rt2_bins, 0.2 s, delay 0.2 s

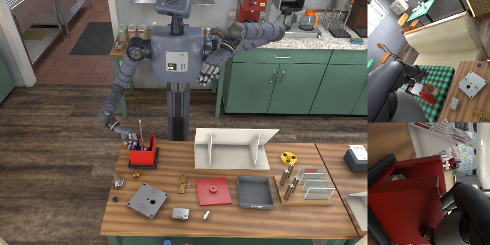R 442 -238 881, 62 25 -74, -14 97 21, 0, tips 16 38 123, 21 52 126, 5 53 125, -12 54 121, -28 48 109. L 489 153 1357, 12 -12 -98, -70 69 -18, 96, tips 15 12 123, 21 -106 124, 4 -106 125, -13 -107 122, -28 -104 102. Base. Camera 1528 59 2000, -76 -1 -65, -2 100 1

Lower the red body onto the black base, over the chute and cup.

0 127 128 127 128 128 127 255 128 128 128 128 128 128 128 128 128 128 128 128 128 128 128 128 128 128 128 128 128 0 128 128 128 128 128 128 128 128 128 128 128 128 128 128 128 128 128 128
